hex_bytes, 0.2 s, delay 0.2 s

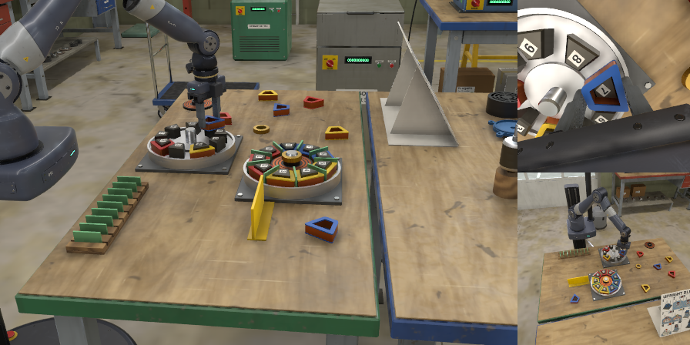R -156 565 1536, 1 100 0, 60 -1 80, 52. Base. Camera 641, -1 43 90, 100 3 0

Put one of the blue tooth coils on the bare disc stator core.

80280186F8008008009A7800800800
